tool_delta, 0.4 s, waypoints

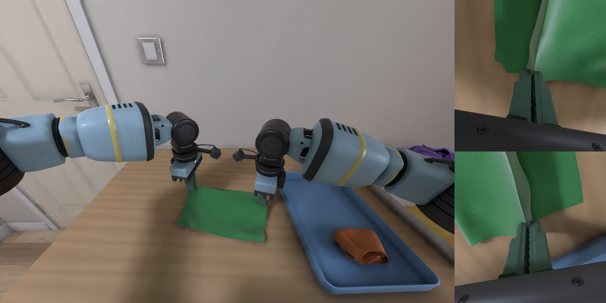R 103 361 305, 0 100 3, 30 -3 95, 2. L -115 360 360, 0 100 3, -22 3 -98, 2. Base. Head 0 32. Camera 1175, 0 53 85, 100 0 0

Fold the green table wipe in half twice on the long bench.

R511498475495500489499 L494513474504500494499 B500500500
